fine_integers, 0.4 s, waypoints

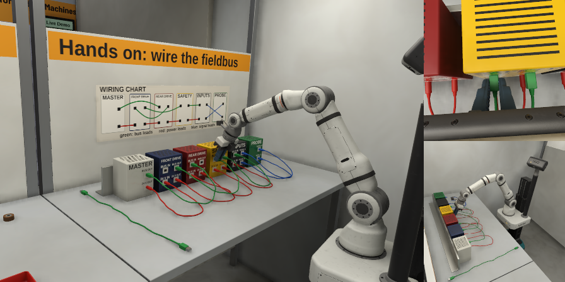R 733 -44 102, 46 -4 -89, -9 -100 0, 14. Base. Camera -142 1169 510, 59 -78 -21, -79 -61 6
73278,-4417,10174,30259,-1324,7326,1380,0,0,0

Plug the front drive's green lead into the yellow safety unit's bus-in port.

73407,-4423,10050,30180,-1312,7632,2980,4,1,0
